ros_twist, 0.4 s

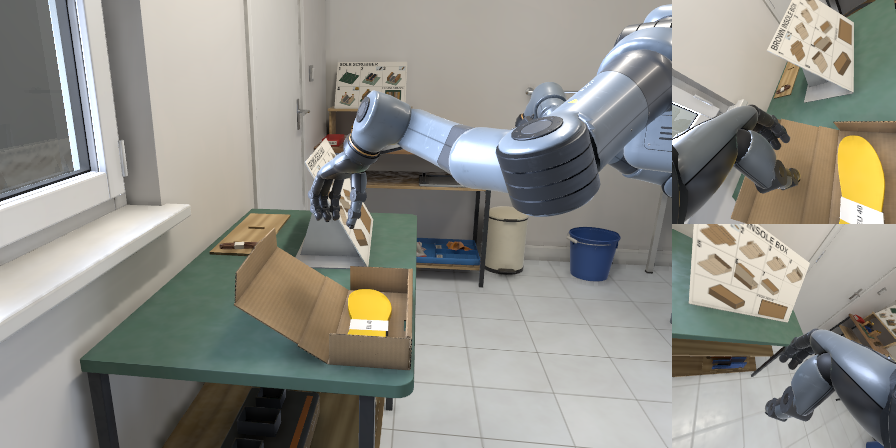R 500 -145 206, -1 0 -100, 100 0 -1, 60, tips 16 8 124, 27 85 125, 6 85 125, -16 85 121. L 519 382 209, 2 10 -99, -99 11 0, 41, tips 17 -18 124, 26 -76 124, 6 -76 125, -15 -76 121. Base. Camera -182 1048 489, 70 -65 -29, -68 -73 -1

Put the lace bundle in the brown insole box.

right_twist: {linear: {x: 0.000, y: 0.000, z: 0.000}, angular: {x: 0.00, y: 0.00, z: 0.00}}
right_gripper: {position: 0.060}
right_thumb: {thumb_x: 0.000, thumb_y: 0.000, thumb_z: 0.000}
right_index: {index_x: 0.000, index_y: 0.000, index_z: 0.000}
right_middle: {middle_x: 0.000, middle_y: 0.000, middle_z: 0.000}
right_ring: {ring_x: 0.000, ring_y: 0.000, ring_z: 0.000}
left_twist: {linear: {x: 0.000, y: 0.000, z: 0.000}, angular: {x: 0.00, y: 0.00, z: 0.00}}
left_gripper: {position: 0.041}
left_thumb: {thumb_x: 0.000, thumb_y: 0.000, thumb_z: 0.000}
left_index: {index_x: 0.000, index_y: 0.000, index_z: 0.000}
left_middle: {middle_x: 0.000, middle_y: 0.000, middle_z: 0.000}
left_ring: {ring_x: 0.000, ring_y: 0.000, ring_z: 0.000}
cmd_vel: {linear: {x: 0.142, y: 0.001}, angular: {z: 0.012}}
